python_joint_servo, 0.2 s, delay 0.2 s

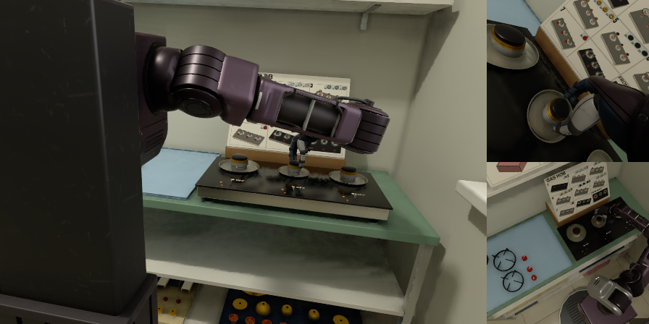R joints 49 70 -53 90 83 -50 -7, 521 -347 104, 0 4 -100, 93 37 1, 50, tips 12 8 104, 20 70 106, 5 72 105, -9 34 51, -18 34 45. Torso joints 709. Base. Camera -441 -317 417, 93 14 -33, 17 -98 6
arm.servo_j([0.851, 1.221, -0.929, 1.576, 1.452, -0.872, -0.129])
arm.gripper.move(0.050)
arm.move_thumb(0.012, 0.008, 0.104)
arm.move_index(0.020, 0.070, 0.106)
arm.move_middle(0.005, 0.072, 0.105)
arm.move_ring(-0.009, 0.034, 0.051)
arm.move_little(-0.018, 0.034, 0.045)
torso.move(0.709)
base.move(0.000, 0.000, 0.000)

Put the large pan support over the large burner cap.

arm.servo_j([0.853, 1.221, -0.929, 1.578, 1.451, -0.875, -0.127])
arm.gripper.move(0.048)
arm.move_thumb(0.012, 0.008, 0.105)
arm.move_index(0.020, 0.069, 0.106)
arm.move_middle(0.005, 0.069, 0.105)
arm.move_ring(-0.009, 0.033, 0.055)
arm.move_little(-0.017, 0.032, 0.048)
